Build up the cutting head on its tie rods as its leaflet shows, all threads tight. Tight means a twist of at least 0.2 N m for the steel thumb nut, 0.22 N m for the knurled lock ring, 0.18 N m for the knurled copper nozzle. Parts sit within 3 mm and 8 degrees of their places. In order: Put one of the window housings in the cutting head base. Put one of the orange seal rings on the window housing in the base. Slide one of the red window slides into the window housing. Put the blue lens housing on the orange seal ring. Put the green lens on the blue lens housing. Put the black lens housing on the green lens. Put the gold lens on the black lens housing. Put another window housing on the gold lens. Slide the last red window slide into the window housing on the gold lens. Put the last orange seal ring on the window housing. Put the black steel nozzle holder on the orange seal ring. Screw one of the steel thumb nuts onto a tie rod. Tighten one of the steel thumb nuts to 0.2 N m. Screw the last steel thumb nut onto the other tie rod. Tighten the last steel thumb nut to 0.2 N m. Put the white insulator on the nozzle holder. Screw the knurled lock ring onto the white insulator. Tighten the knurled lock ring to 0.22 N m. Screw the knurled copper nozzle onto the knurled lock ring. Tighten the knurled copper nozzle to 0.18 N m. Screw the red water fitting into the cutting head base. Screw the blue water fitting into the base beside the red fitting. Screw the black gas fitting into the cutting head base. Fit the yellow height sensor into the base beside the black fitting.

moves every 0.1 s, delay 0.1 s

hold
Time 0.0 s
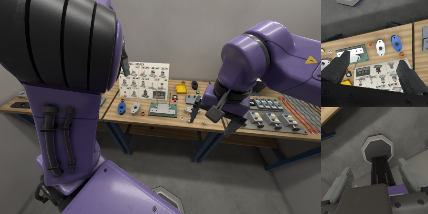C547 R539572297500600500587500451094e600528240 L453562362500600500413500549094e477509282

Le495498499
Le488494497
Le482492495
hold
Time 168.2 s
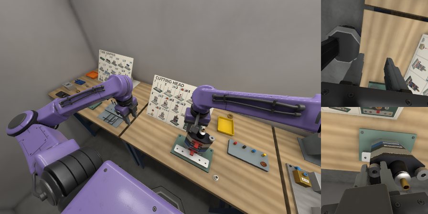C547 R538614318499600500590500457025e578524253 L462614333500600500549500587042e387580302

R500500500500576500500e464481492
R500500500500576499500
R500500500500576499500
R500500500500572499500e463489493
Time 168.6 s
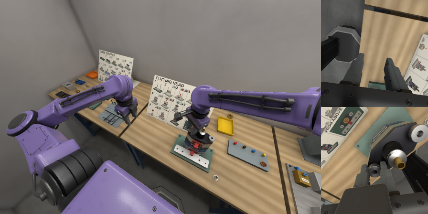C547 R538615317500600500523500403025e565518250 L462614333500600500549500587042e387580302

R501500500500552500500
hold
hold
hold
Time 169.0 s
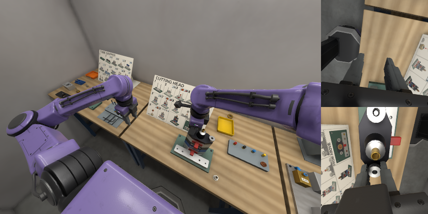C547 R538615318500600500468500405025e559516249 L463614333500600500549500587042e388580302

R501500500500500500500
hold
R501500500500500500510
R501500500500500500506
hold
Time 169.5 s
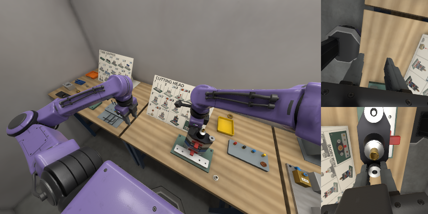C547 R538615318500600500467500406033e559516249 L462614333500600500549500587042e387580302

hold
R499500499500496500500
R499500499500478500500
R499500499500456500500
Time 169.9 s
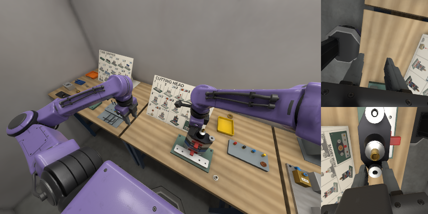C547 R538615317500600500473500404031e560517249 L462614333500600500549500587042e387580302

R500500500500440500500
R501500500500433500500e534512507
R501500500500432500500
R500499500500432500500e536517508
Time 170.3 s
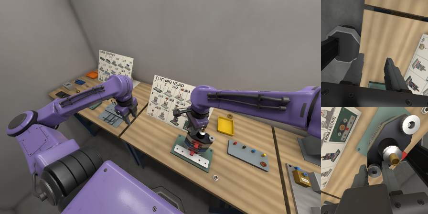C547 R538615317500600500544500410031e570520251 L462614333500600500549500587042e387581302

R500499500500432500500
R500500500500432500500
R500500500500432500500e530522508
R500501500500432500500
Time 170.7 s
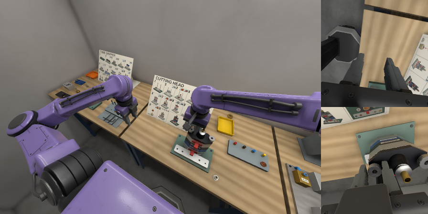C547 R538615317500600500595500469031e581526253 L462614333500600500549500587042e387581302

R500500500500433500500e527526508
R500500500500433500500
R500500500500433500500e522527507
R500500500500432500500
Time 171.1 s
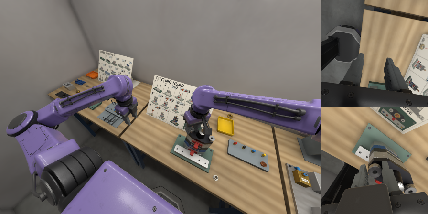C547 R538615318500600500589500546031e589535256 L462614333500600500549500587042e387581302

R500501500500432500500e518528507
R500500500500432500500
R500500499500432500500e515529506
R500500499500432500500
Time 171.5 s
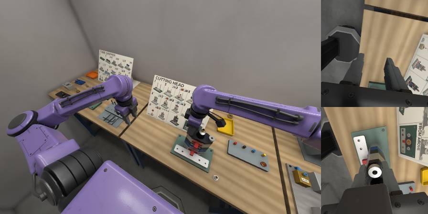C547 R538614318500600500529500596031e595544258 L462614333500600500549500587042e387580302

R500500499500432500500e512530506
R500500500500432500500
R500500500500432500500e508528505
R500501500500432500500
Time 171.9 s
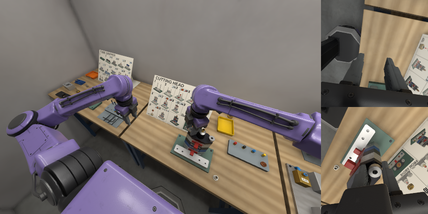C547 R538615317500600500452500588031e598553260 L462614333500600500549500587042e387580302

R500501500500432500500e506529504
R500500500501432500500
R500500500500432500500e503529504
R500500500500432500500
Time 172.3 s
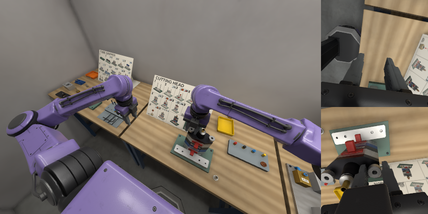C547 R538615317500600500404500527031e600562261 L462614333500600500549500587042e387580302

R500500500500432500500e500529504
R500500500500432500500
R500500500500432500500e499529503
R500501500500432500500
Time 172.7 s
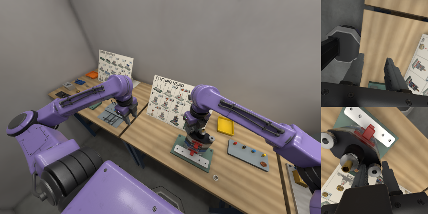C547 R538615318500600500414500449031e600572262 L462614333500600500549500587042e387580302

R500501499500432500500e495529503
R500500500500436500500
R500500500500454500500
R500500500
